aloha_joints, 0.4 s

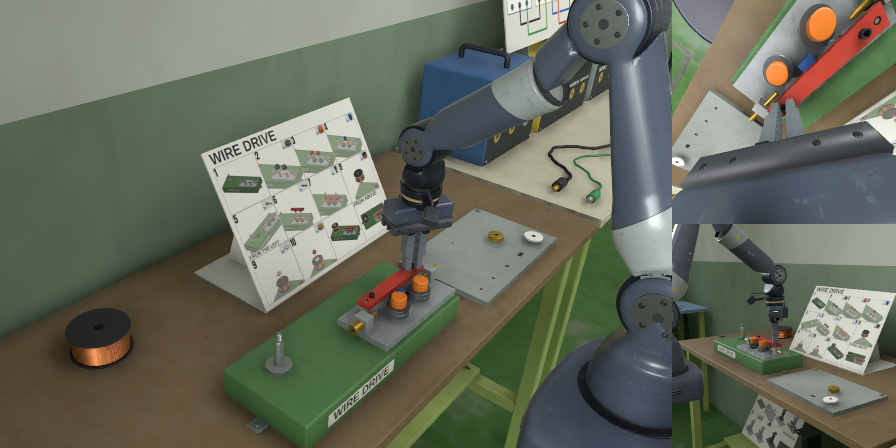R joints 0 30 99 0 51 -152, 461 1 108, 0 0 -100, 46 89 0, 9. Torso joints 530. Base. Camera -40 824 719, 55 -67 -49, -76 -65 4
[-0.001, 0.526, 1.722, 0.000, 0.892, -2.659, 0.08, 0.530, 0.000, 0.000, 0.000]

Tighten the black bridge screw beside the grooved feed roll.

[-0.001, 0.527, 1.721, -0.002, 0.893, -1.693, 0.00, 0.530, 0.000, 0.000, 0.000]
